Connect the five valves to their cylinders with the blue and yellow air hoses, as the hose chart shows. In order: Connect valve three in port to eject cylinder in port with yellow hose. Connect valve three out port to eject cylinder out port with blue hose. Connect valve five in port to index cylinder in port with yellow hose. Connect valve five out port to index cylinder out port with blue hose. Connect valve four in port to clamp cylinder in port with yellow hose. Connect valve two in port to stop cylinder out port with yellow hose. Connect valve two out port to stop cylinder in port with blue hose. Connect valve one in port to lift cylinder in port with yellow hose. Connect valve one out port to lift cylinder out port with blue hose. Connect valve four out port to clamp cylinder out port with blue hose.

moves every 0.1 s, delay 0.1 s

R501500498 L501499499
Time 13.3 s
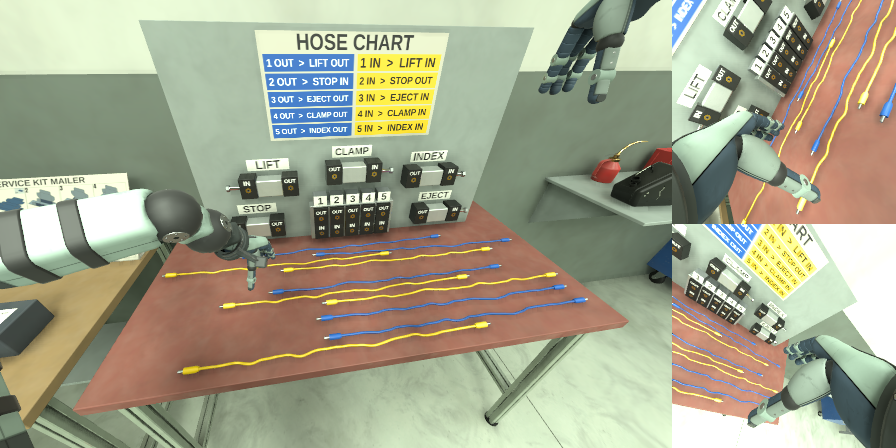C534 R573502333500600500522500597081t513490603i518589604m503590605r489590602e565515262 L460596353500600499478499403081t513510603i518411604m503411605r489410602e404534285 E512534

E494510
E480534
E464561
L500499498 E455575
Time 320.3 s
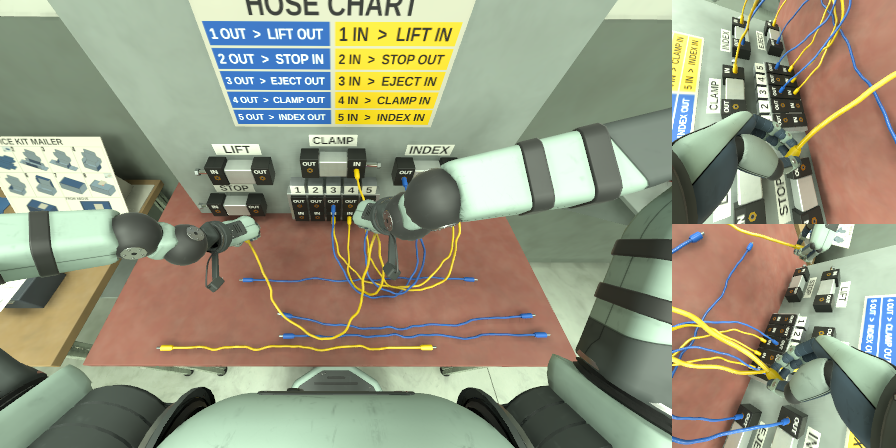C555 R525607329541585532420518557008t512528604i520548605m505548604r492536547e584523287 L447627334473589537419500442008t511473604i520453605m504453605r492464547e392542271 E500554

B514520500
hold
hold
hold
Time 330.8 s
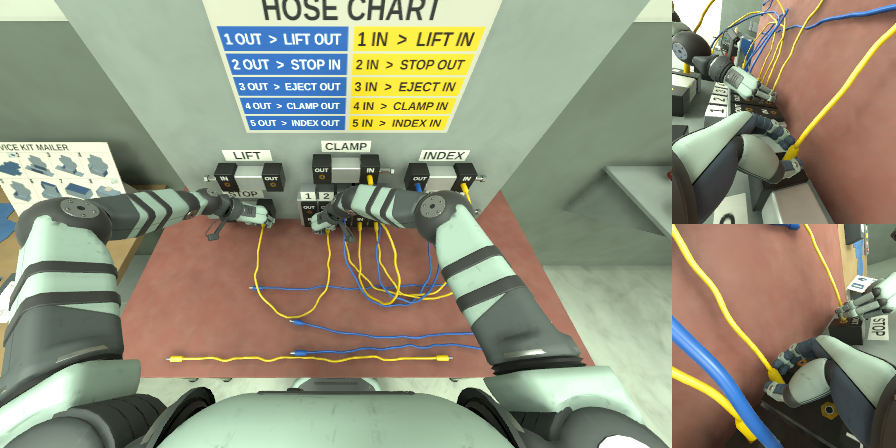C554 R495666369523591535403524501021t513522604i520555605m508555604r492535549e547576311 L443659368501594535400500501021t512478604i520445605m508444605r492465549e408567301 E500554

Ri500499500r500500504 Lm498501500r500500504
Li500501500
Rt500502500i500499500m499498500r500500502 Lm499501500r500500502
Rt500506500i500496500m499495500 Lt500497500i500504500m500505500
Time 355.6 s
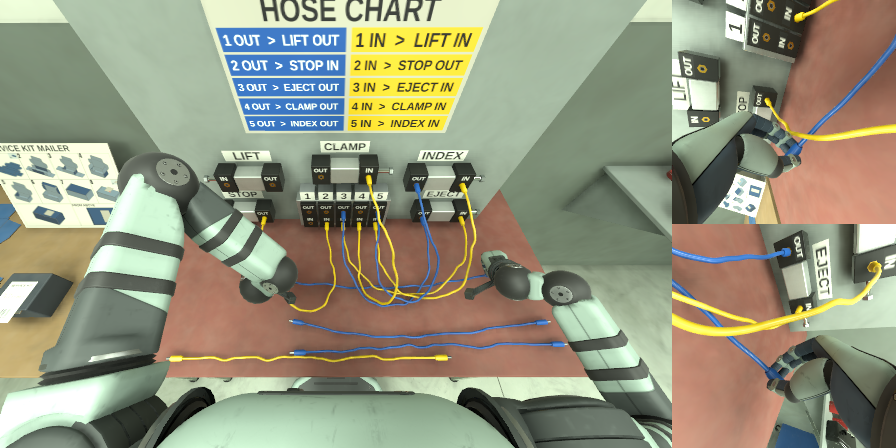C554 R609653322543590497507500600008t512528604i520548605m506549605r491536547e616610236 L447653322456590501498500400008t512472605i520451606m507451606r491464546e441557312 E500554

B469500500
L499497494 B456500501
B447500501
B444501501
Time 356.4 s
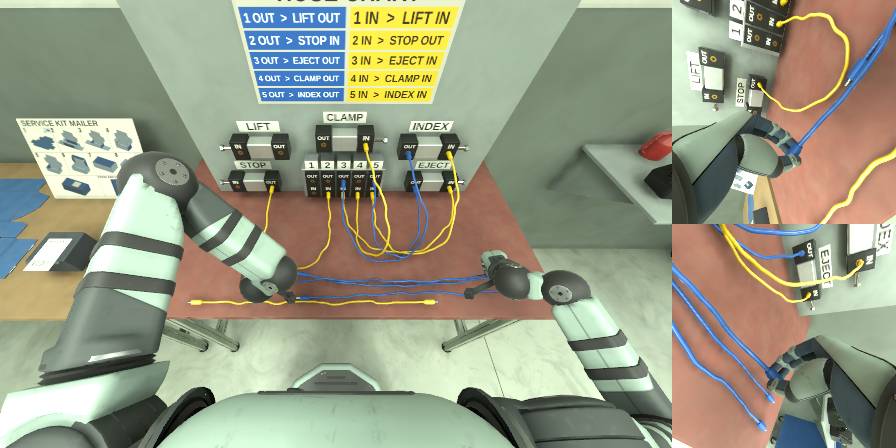C554 R609653323543590497507500600008t512528604i520548605m506549605r491536547e616610239 L447652324456590501498500400008t512472605i520451606m507451606r491464546e441557314 E500554

hold
hold
hold
hold
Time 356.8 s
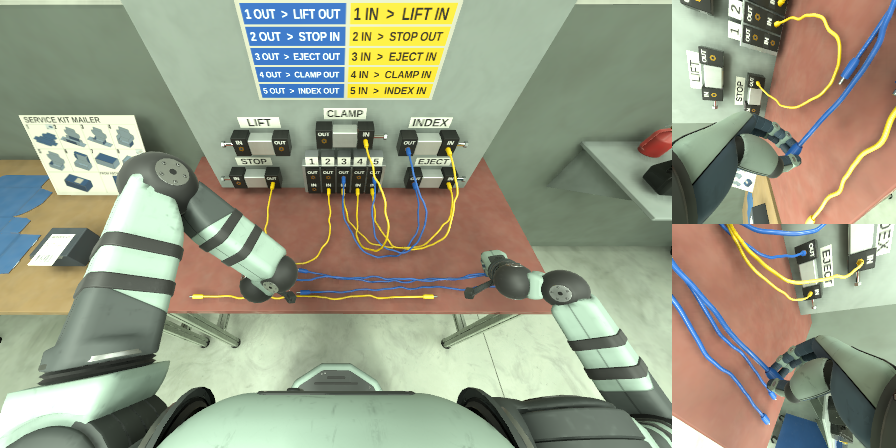C554 R609653322543590497507500600008t512528604i520548605m506549605r491536547e616610236 L447653323456590501498500400008t512472605i520451606m507451606r491464546e441557312 E500554

hold
hold
hold
hold
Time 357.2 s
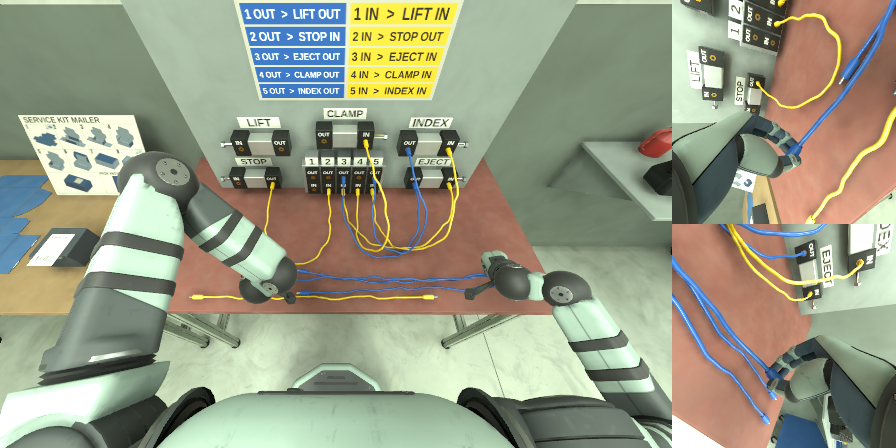C554 R609653322543590497507500600008t512528604i520548605m506549605r491536547e616610237 L447652323456590501498500400008t512472605i520451606m507451606r491464546e441557313 E500554

hold
hold
hold
B496500500
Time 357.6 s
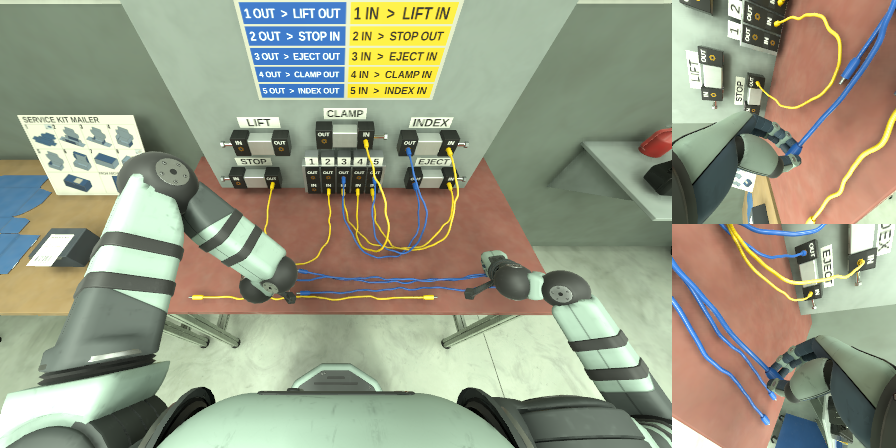C554 R609653322543590497507500600008t512528604i520548605m506549605r491536547e616610236 L447653323456590501498500400008t512472605i520451606m507451606r491464546e441557312 E500554

B485500500
B471500500
B462500500
B463500500
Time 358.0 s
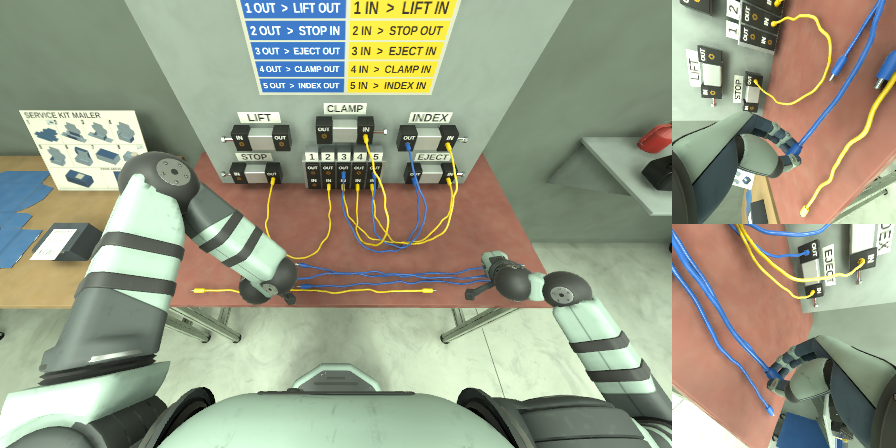C555 R609653321543590497507500600008t512528604i520548605m506549605r491536547e616610234 L447653321456590500498500400008t512472605i520451606m507451606r491464546e441556310 E500554

B474500500
hold
hold
hold
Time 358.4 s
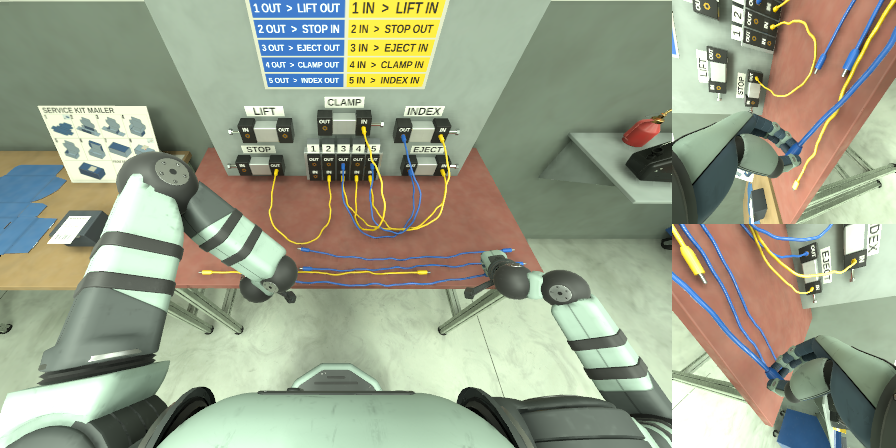C554 R609653324543590497507499600008t512528604i520548605m506549605r491536547e616610240 L447652324456590501498501400008t512472605i520451606m507451606r491464546e441557315 E500554

hold
hold
hold
hold
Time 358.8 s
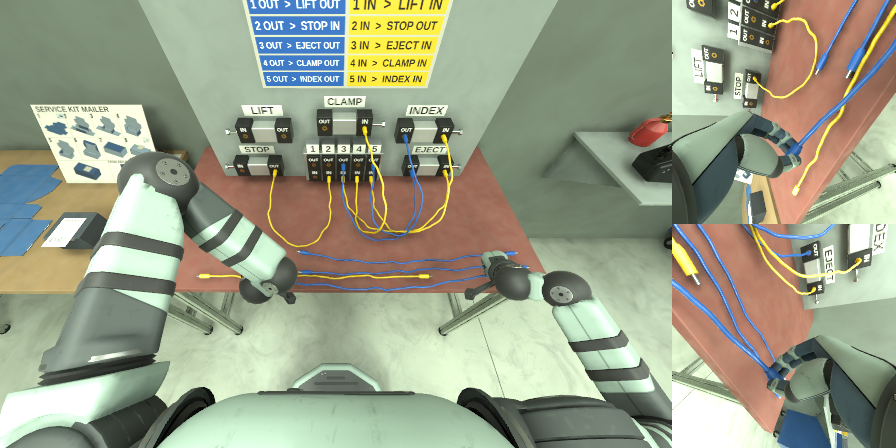C554 R609653322543590497507500600008t512528604i520548605m506549605r491536547e616610236 L447653322456590501498500400008t512472605i520451606m507451606r491464546e441557312 E500554

hold
hold
hold
hold
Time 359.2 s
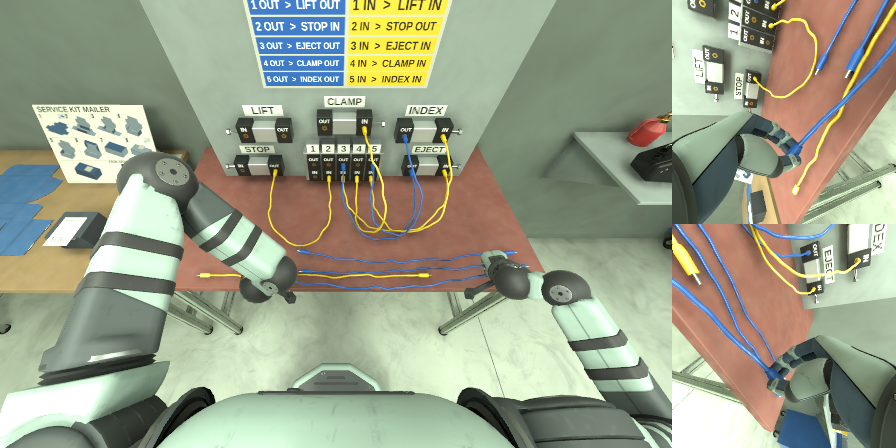C554 R609653322543590497507500600008t512528604i520548605m506549605r491536547e616610236 L447653323456590501498500400008t512472605i520451606m507451606r491464546e441557312 E500554

hold
B498500500
B488500500
B473500500
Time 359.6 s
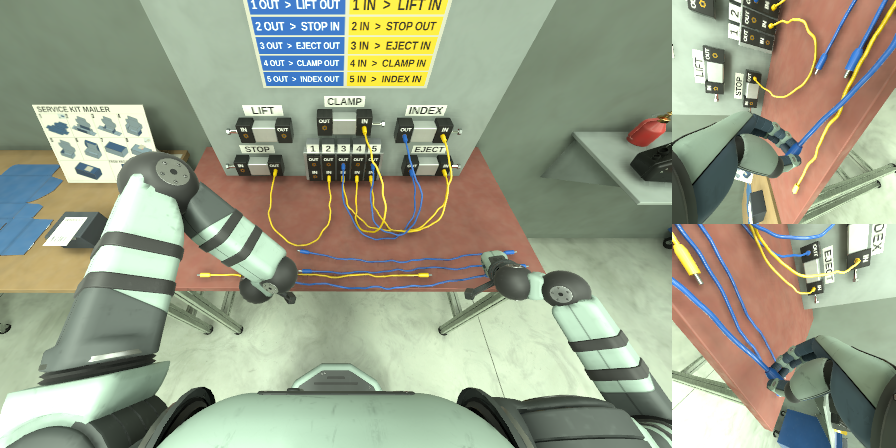C555 R609654321543590496507501600008t512528604i520548605m506549605r491536547e616610235 L447653322456590500498499400008t512472605i520451606m507451606r491464546e441557310 E500554

B462500500
B462501499
Lt502476490 B471501499
hold
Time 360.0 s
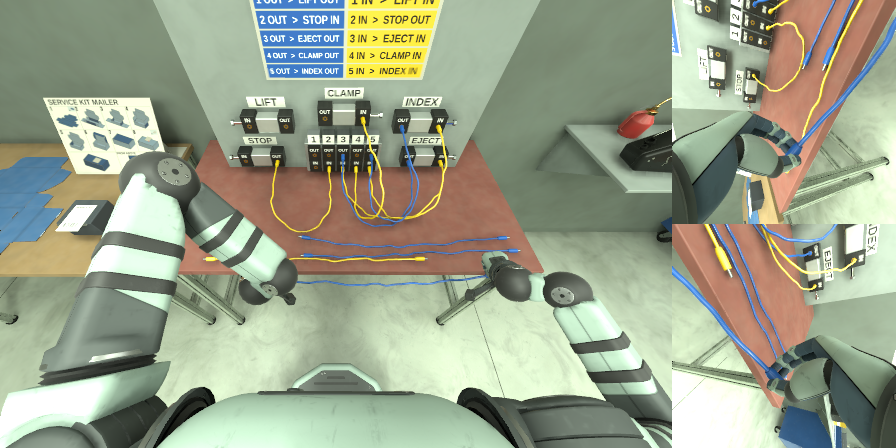C554 R609653322543590497507500600008t512528604i520548605m506549605r491536547e616610240 L447652323456590501498501400008t512472605i520451606m507451606r491464546e441557316 E500554

hold
hold
hold
hold
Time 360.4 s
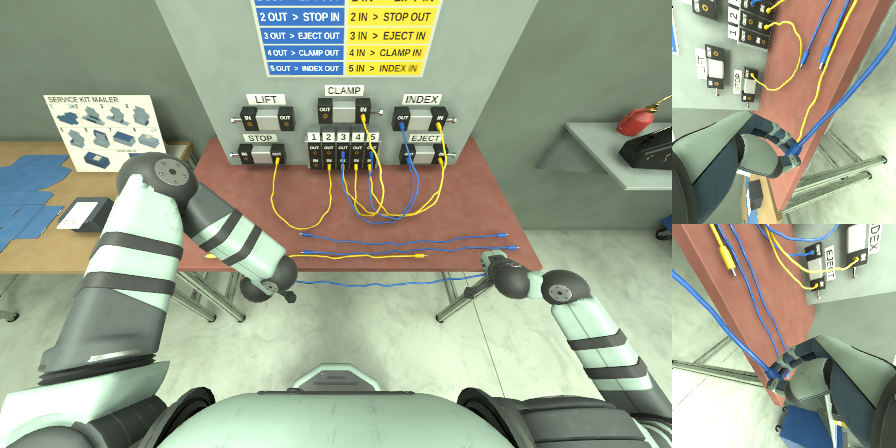C555 R609654322543590496507501600008t512528604i520548605m506549605r491536547e616610235 L447653322456590500498499400008t511472605i520451606m507451606r491464546e441557310 E500554

hold
hold
hold
hold
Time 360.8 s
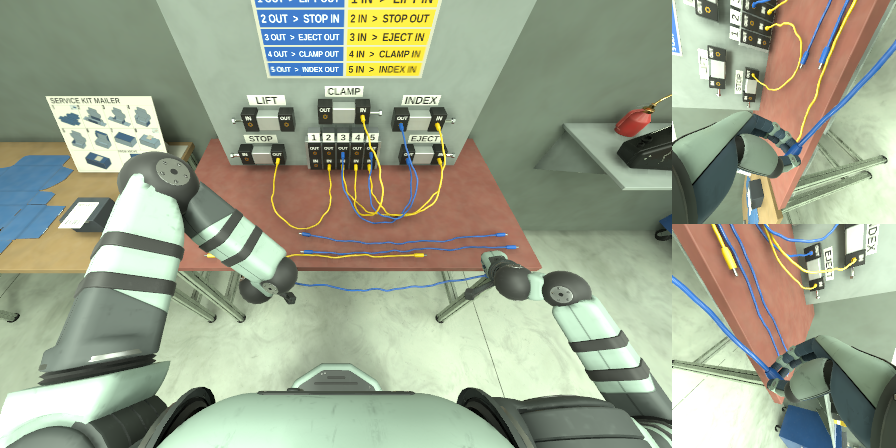C554 R609653322543590497507500600008t512528604i520548605m506549605r491536547e616610237 L447652323456590501498500400008t511472605i520451606m507451606r491464546e441557313 E500554

hold
hold
hold
hold
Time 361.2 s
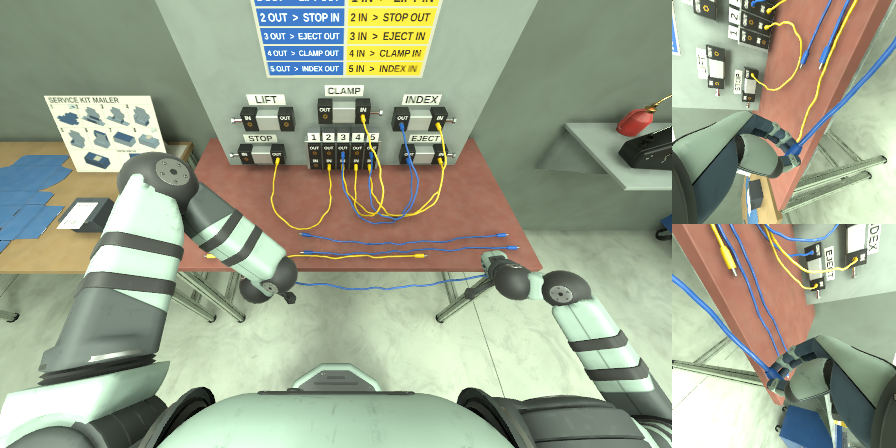C554 R609653322543590497507500600008t512528604i520548605m506549605r491536547e616610236 L447653323456590501498500400008t511472605i520451606m507451606r491464546e441557312 E500554

Rt504522492
L500499500500501500500
L502494503500504500500e501490498
L505488505500508500500e501479496
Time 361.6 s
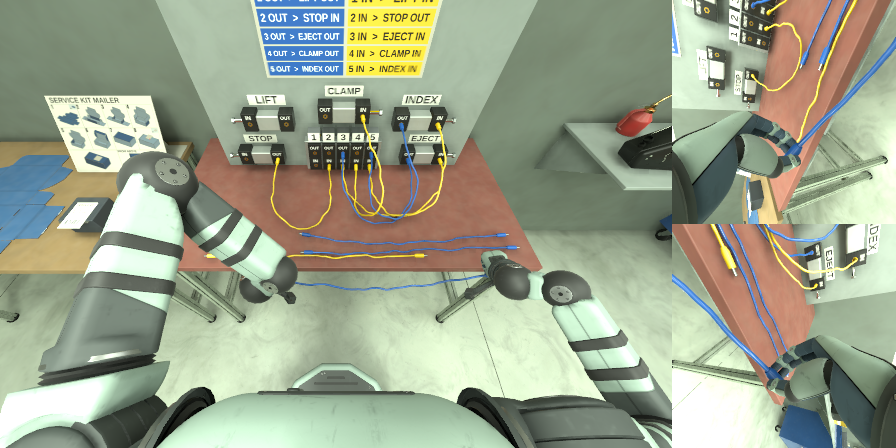C554 R609653322543590497507500600008t512528605i520548605m506549605r491536547e616610236 L447652323456590501497500400008t511472605i520451606m507451606r491464546e441557312 E500554

L508483507500512500500t504476490e498472493
L511480509500515500500e492469490
L511477511500516500500e482471487
L512477510500516500500e472476486
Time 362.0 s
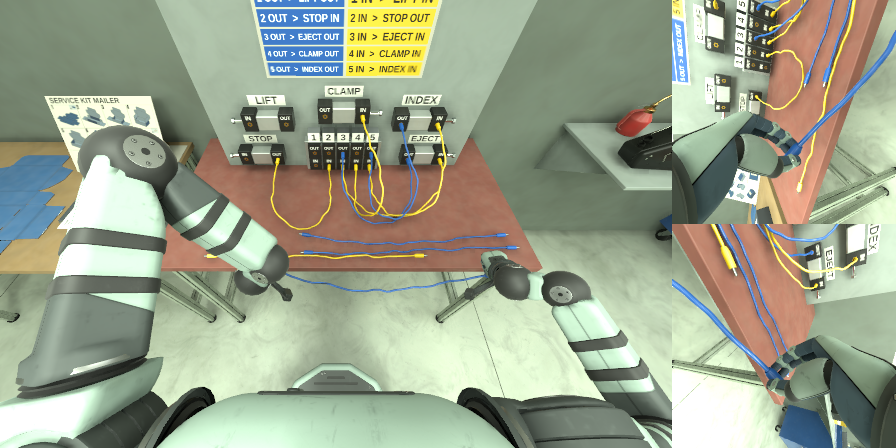C554 R609653322543590497507500600008t512528605i520548605m506549605r491536547e616610236 L452645328457590510477500403008t511472605i520451606m507451606r491464546e440545309 E500554

L513476509500516499500
L513475506500516499500
L515474504500516500500
L518472502500516500500
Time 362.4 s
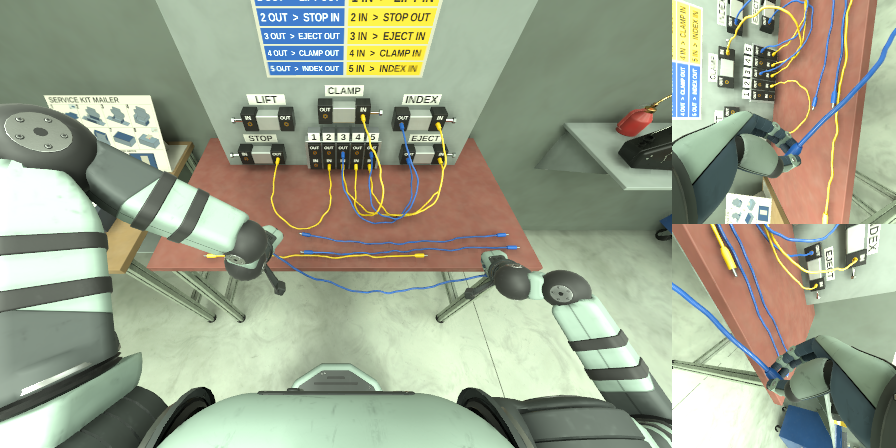C554 R609653322543590497507500600008t512528605i520548605m506549605r491536547e616610237 L458634332461590520454500411008t511472605i520451606m507451606r491464546e428535302 E500554

L520471499500516500500
L520470496500516500500
L520470495500516500500
L519472495500514500500
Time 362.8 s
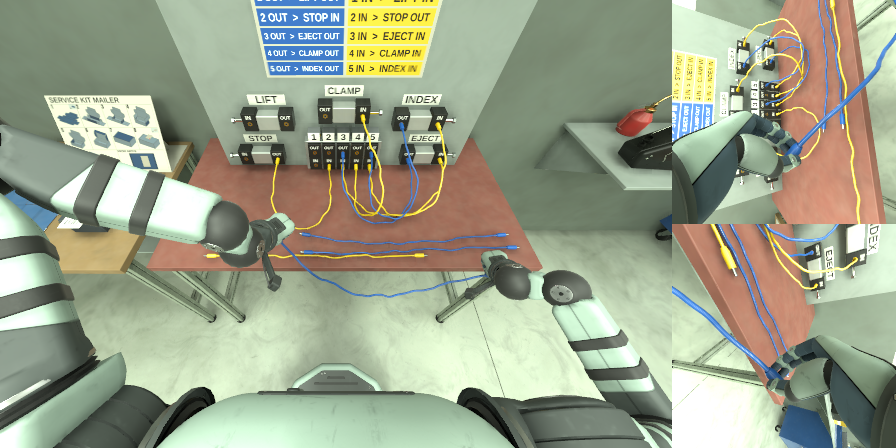C554 R609653322543590497507500600008t512528605i520548605m506549605r491536547e616610237 L467621332467590529434500425008t511472605i520451606m507451606r491464546e420528294 E500554

L515478495500511500500e490494490
L510484496500508500500
L505492498500504500500
hold
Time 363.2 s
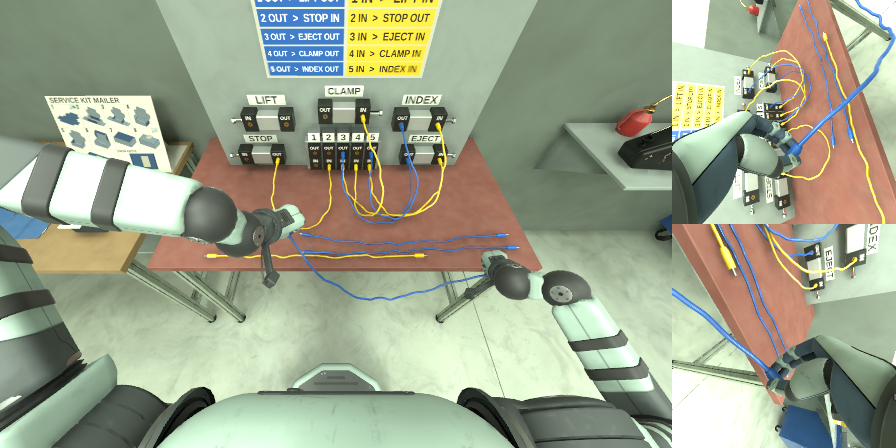C554 R609653322543590497507500600008t512528605i520548605m506549605r491536547e616610237 L474612331472590534423500436008t511472605i520451606m507451606r491464546e416525289 E500554

hold
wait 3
L498499498
hold
L498500498
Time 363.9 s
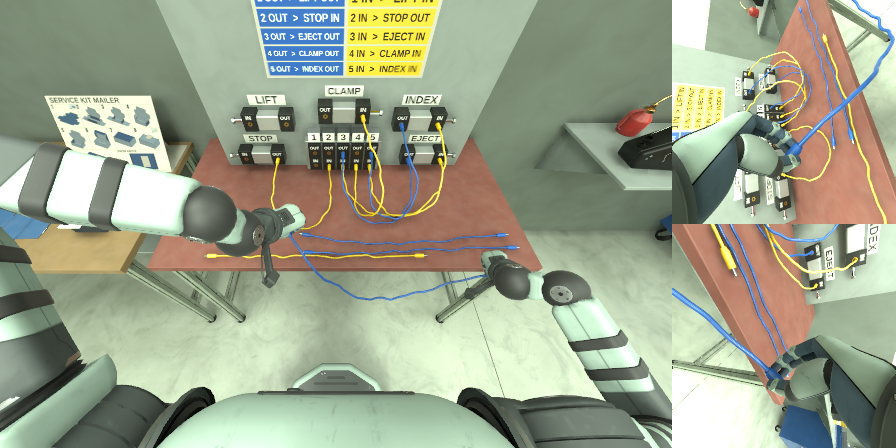C554 R609653322543590497507500600008t512528605i520548605m506549605r491536547e616610237 L474612331472590534423500436008t511472605i520451606m507451606r491464546e416524289 E500554

L499500498
hold
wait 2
R501496499
R505492500500499500500
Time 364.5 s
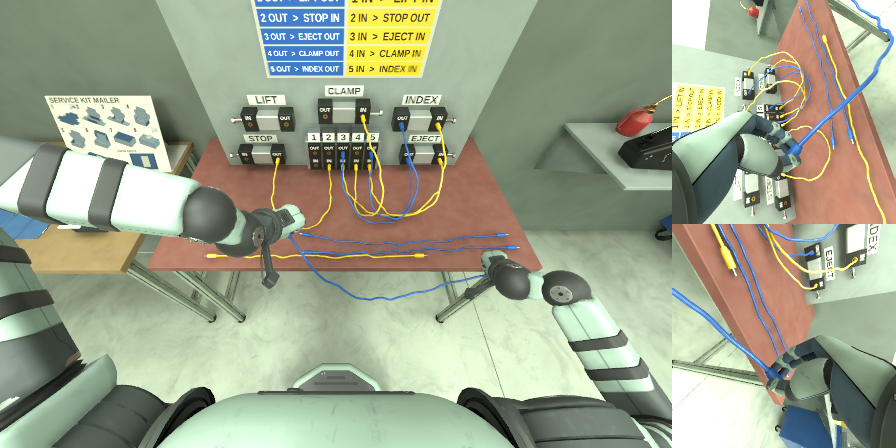C554 R609653322543590497507500600008t512528605i520548605m506549605r491536547e616610237 L474612330472590534423500436008t511472605i520451606m507451606r491464546e416524289 E500554

R507489500500498500500e508487504
R507489500e512480505
R508485501499498500500e514475507
R509478503499496500500e515470507
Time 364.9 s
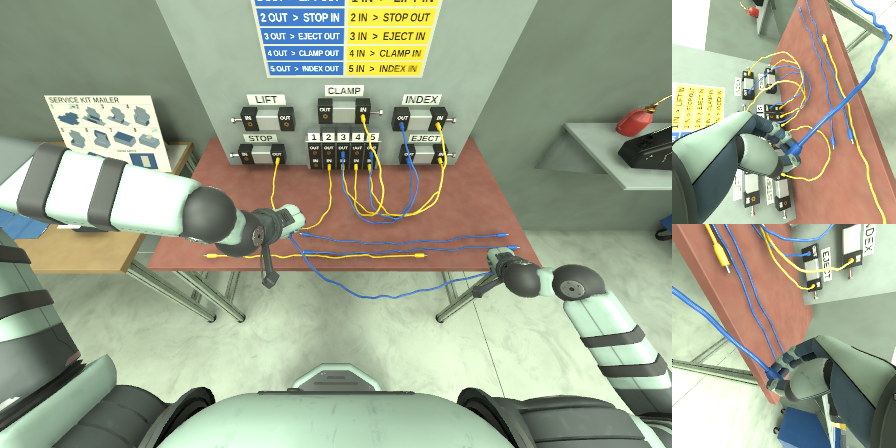C554 R612649323543590497505500600008t512528605i520548605m506549605r491536547e619605238 L474612330472590534423500436008t511472605i520451606m507451606r491464546e416524289 E500554

R509472504499494500500e515463507
R507469506499492500500e514458507
R503472506499492500500e511454507
R499475506499493500500e508452508
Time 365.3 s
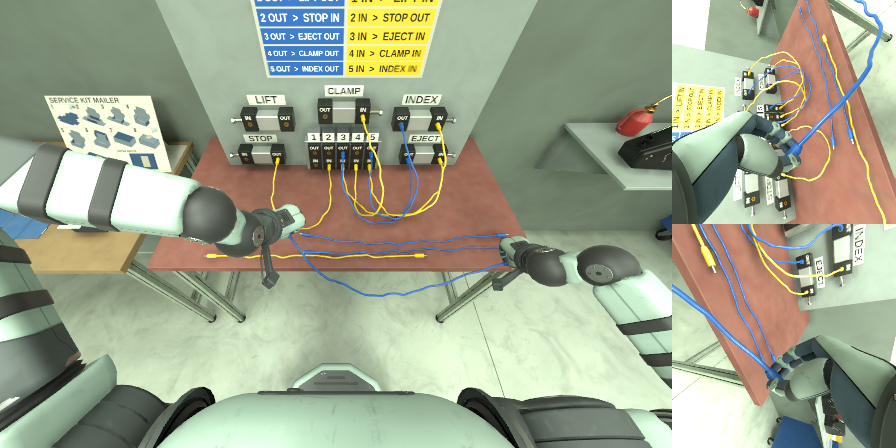C554 R616638325544590500496502600008t512528605i520548605m506549605r491536547e625589241 L474612330472590534423500436008t512472605i520451606m507451606r491464546e415524289 E500554

R494473508499491500500e505456509
R488470510499488500500
R479467513499485499500e499468512 Le500501501
R468463515499480499500e497469517
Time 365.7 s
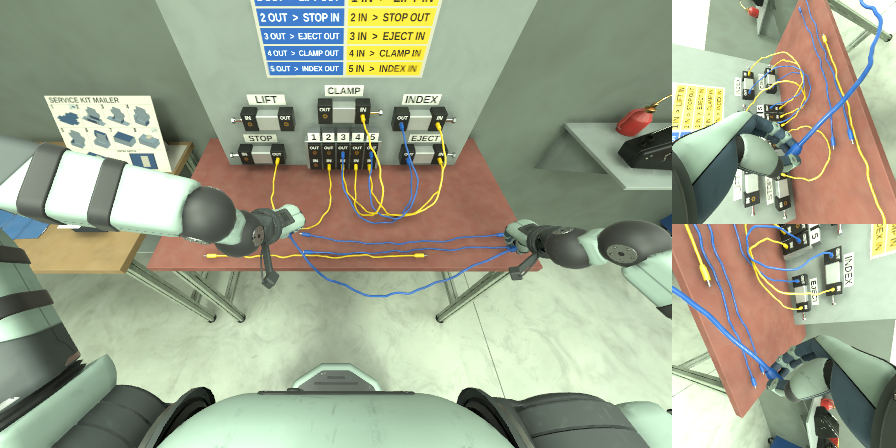C554 R613624330544590506479504598008t512528605i520548605m506549605r491536547e628567245 L474612330472590534423500436008t512472605i520451606m507451606r491464546e415524289 E500554

R449464516498474499500e493465525
R432467515499470499500e490466529
R420477507499467499500e487473532
R415487497499466499500e485477532
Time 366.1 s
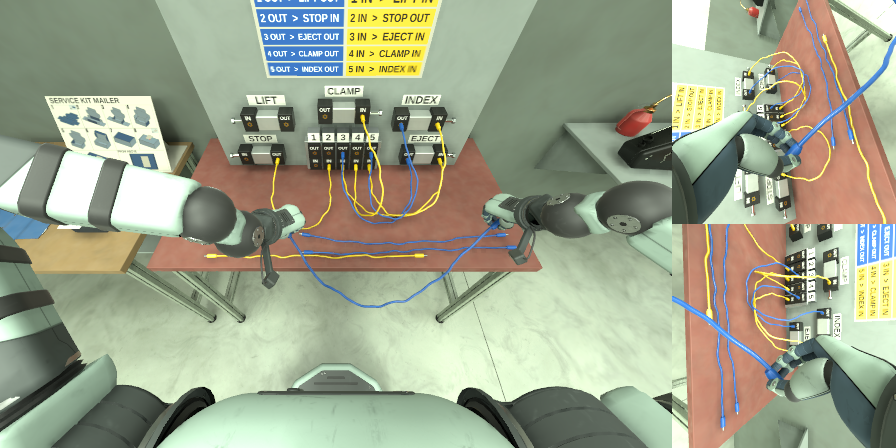C554 R593612337541589519447506585008t512528605i520548605m506549605r491536547e625556254 L474612330472590534423500436008t511472605i520451606m507451606r491464546e415524289 E500554

R419495488499469499500e484483532
R430499482499473500500e485491529
R445502480500478500500e488495522
R461503482500484500500e490497517
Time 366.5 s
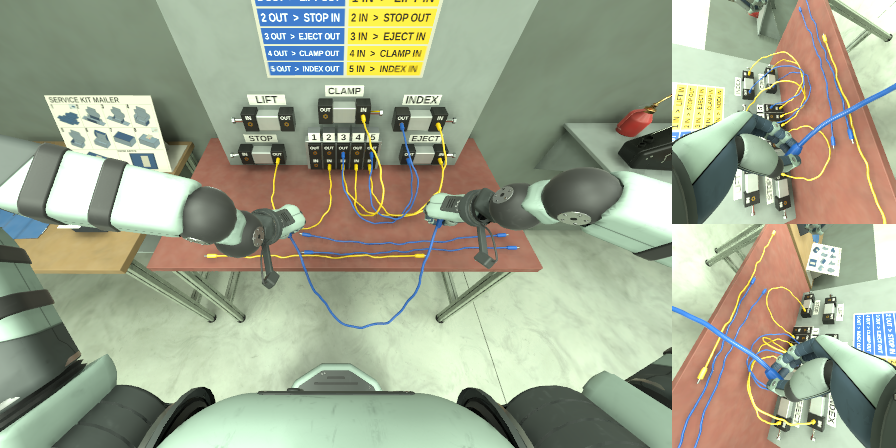C554 R558609334530589534414509551008t512528605i520548605m506549605r491536547e619548268 L474612330472590534423500436008t511472605i520451606m507451606r491464546e416524289 E500554

R476501488500490500500e493500512
R489500494
R497500497
hold
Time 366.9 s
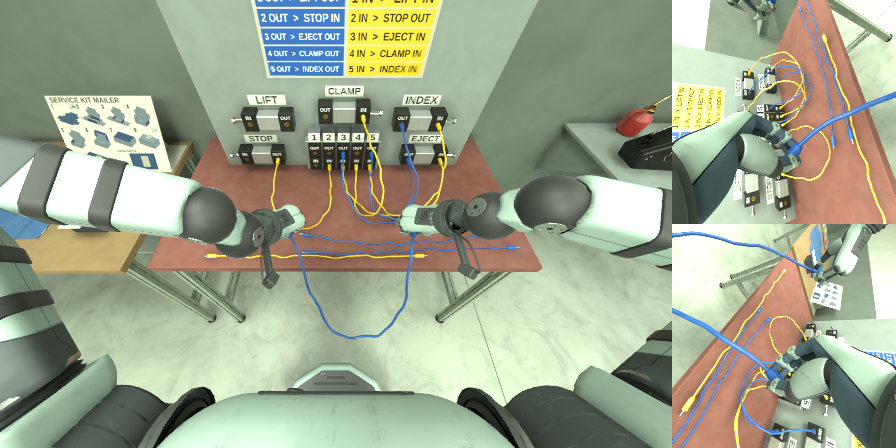C554 R546610329524589539407510536008t512528605i520548605m506549605r491536547e615547273 L474612330472590534423500436008t511472605i520451606m507451606r491464546e416524289 E500554

hold
hold
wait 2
B501501500
B505503500
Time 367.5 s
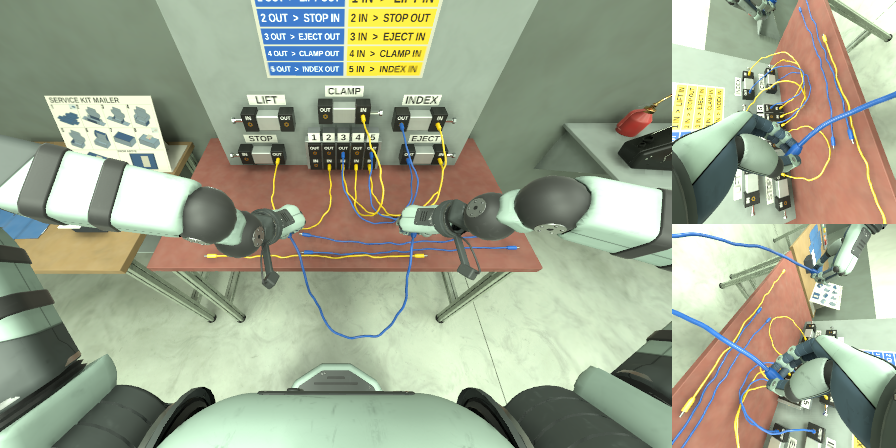C554 R546610329524589539407510536008t512528605i520548605m506549605r491536547e616547273 L474612330472590534423500436008t511472605i520451606m507451606r491464546e416524289 E500554

Rt504523491i498489495 B513508500
B522514500
B530519500
B537522500
